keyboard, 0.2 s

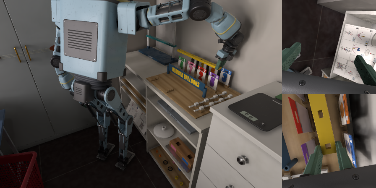R 477 508 1069, -13 97 22, 86 0 50, 28. L -475 994 1393, 46 80 38, 73 -58 36, 110. Base. Camera 1435, -1 55 84, 100 3 0

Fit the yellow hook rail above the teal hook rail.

R> a21 r28 w30 q1 x28
